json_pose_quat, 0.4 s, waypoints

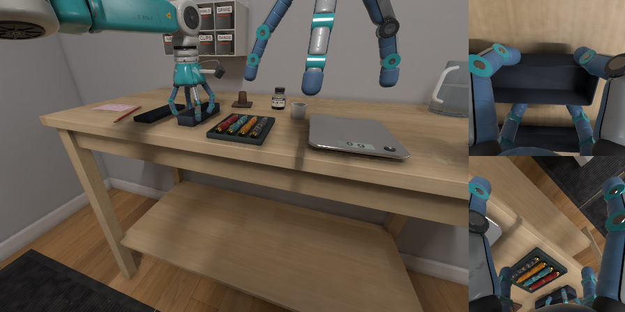R 418 29 154, 0 0 -100, 0 100 0, 126, tips 0 -73 123, 72 0 123, 0 72 123, -72 0 123. L 632 322 27, 5 -1 -100, -72 -70 -3, 72, tips 0 43 123, 43 0 123, 0 -42 123, -41 0 123. Head 20 28. Camera 163 31 175, 83 30 -47, 34 -94 0
{"right": {"position": [0.418, 0.029, 0.154], "rotation": [0.001, 0.000, -1.000, 0.000], "gripper": 0.126, "thumb": [0.000, -0.073, 0.123], "index": [0.072, 0.000, 0.123], "middle": [0.000, 0.072, 0.123], "ring": [-0.072, 0.000, 0.123]}, "left": {"position": [0.632, 0.322, 0.027], "rotation": [0.006, -0.921, 0.389, -0.026], "gripper": 0.072, "thumb": [0.000, 0.043, 0.123], "index": [0.043, 0.000, 0.123], "middle": [0.000, -0.042, 0.123], "ring": [-0.041, 0.000, 0.123]}, "head": [0.349, 0.489]}

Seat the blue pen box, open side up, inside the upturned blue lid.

{"right": {"rotation": [0.000, 0.000, -1.000, 0.000]}, "left": {"position": [0.632, 0.322, 0.030], "gripper": 0.057, "thumb": [0.000, 0.042, 0.123], "index": [0.037, 0.000, 0.123], "middle": [0.000, -0.038, 0.122], "ring": [-0.037, 0.000, 0.122]}, "head": [0.346, 0.490]}
